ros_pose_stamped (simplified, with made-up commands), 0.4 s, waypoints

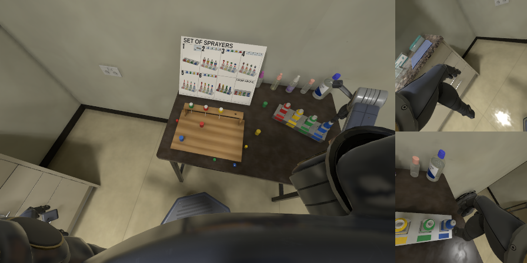R 340 -703 147, 0 0 -100, 26 -96 0, 35, tips 14 22 124, 24 72 126, 7 72 126, -10 41 66, -21 39 59. L 179 429 165, 0 0 -100, -77 -64 0, 96, tips 15 12 123, 21 -106 124, 4 -106 125, -13 -107 122, -28 -104 102. Base. Camera 95 -15 743, 46 -10 -88, -21 -98 0
right_pose: {position: {x: 0.3403, y: -0.7034, z: 0.1474}, orientation: {x: 0.991, y: 0.133, z: 0.000, w: 0.002}}
right_gripper: {position: 0.0348}
right_thumb: {thumb_x: 0.0144, thumb_y: 0.0219, thumb_z: 0.1244}
right_index: {index_x: 0.0236, index_y: 0.0717, index_z: 0.1258}
right_middle: {middle_x: 0.0067, middle_y: 0.0715, middle_z: 0.1257}
right_ring: {ring_x: -0.0096, ring_y: 0.0407, ring_z: 0.0662}
right_little: {little_x: -0.0209, little_y: 0.0391, little_z: 0.0595}
left_pose: {position: {x: 0.1794, y: 0.4295, z: 0.1646}, orientation: {x: 0.907, y: -0.422, z: 0.000, w: 0.001}}
left_gripper: {position: 0.0960}
left_thumb: {thumb_x: 0.0150, thumb_y: 0.0120, thumb_z: 0.1231}
left_index: {index_x: 0.0211, index_y: -0.1057, index_z: 0.1242}
left_middle: {middle_x: 0.0040, middle_y: -0.1062, middle_z: 0.1253}
left_ring: {ring_x: -0.0126, ring_y: -0.1069, ring_z: 0.1215}
left_little: {little_x: -0.0282, little_y: -0.1044, little_z: 0.1022}
base: {forward: 0.0000, left: 0.0000, turn_left: 0.000}

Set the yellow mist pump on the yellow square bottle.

right_pose: {position: {x: 0.3287, y: -0.5582, z: 0.1496}, orientation: {x: 0.969, y: 0.246, z: -0.001, w: -0.002}}
right_gripper: {position: 0.0335}
right_thumb: {thumb_x: 0.0146, thumb_y: 0.0219, thumb_z: 0.1244}
right_index: {index_x: 0.0236, index_y: 0.0717, index_z: 0.1259}
right_middle: {middle_x: 0.0068, middle_y: 0.0715, middle_z: 0.1257}
right_ring: {ring_x: -0.0096, ring_y: 0.0407, ring_z: 0.0657}
right_little: {little_x: -0.0211, little_y: 0.0392, little_z: 0.0593}
left_pose: {position: {x: 0.1792, y: 0.4298, z: 0.1645}, orientation: {x: 0.907, y: -0.422, z: 0.000, w: 0.001}}
base: {forward: 0.0001, left: -0.0001, turn_left: 0.000}
